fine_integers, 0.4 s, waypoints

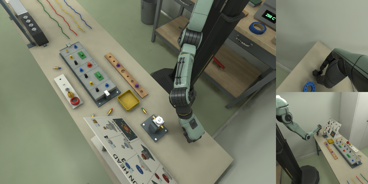R 398 522 23, -1 5 -100, -18 98 5, 10, tips 19 36 148, 21 77 150, 8 52 89, -13 48 80. Camera 744 554 799, -24 -41 -88, -90 44 4
39791,52203,2296,2841,-31237,-760,979,1926,3559,14827,2057,7694,14993,830,5202,8932,-1340,4841,7954

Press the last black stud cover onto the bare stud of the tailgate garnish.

39807,52217,2291,2839,-31237,-763,238,1936,4038,14829,2087,7034,15004,819,5212,8934,-1391,4816,7968
